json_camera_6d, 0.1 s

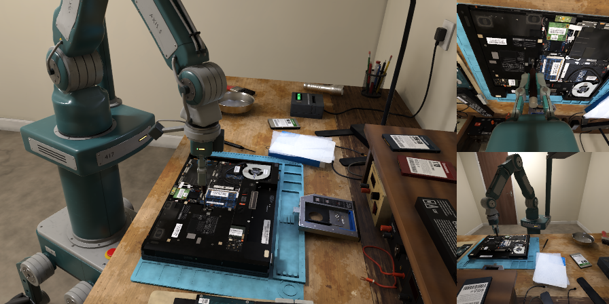R -53 52 763, -3 87 50, 4 -50 87, 9. Camera 540, 3 -87 -49
{"arm": {"position": [-0.053, 0.052, 0.763], "rotation": [-0.999, -0.049, 0.022, 0.044, -0.495, 0.868], "gripper": 0.009}}

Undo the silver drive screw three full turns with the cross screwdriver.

{"arm": {"position": [-0.054, 0.055, 0.763], "rotation": [-0.927, 0.158, -0.341, -0.374, -0.470, 0.799], "gripper": 0.000}}
